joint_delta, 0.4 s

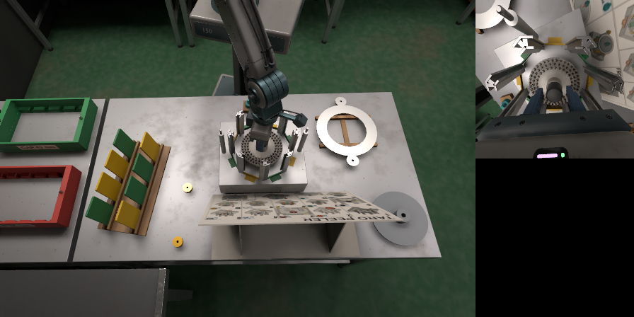R joints -3 46 31 103 -33 41 -38, 524 226 144, 0 0 -100, 100 1 0, 46. Torso joints 596. Base. Camera 917 293 848, -40 -15 -90, -30 95 -3

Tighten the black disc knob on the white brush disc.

R584546622501374550023500 B500500500
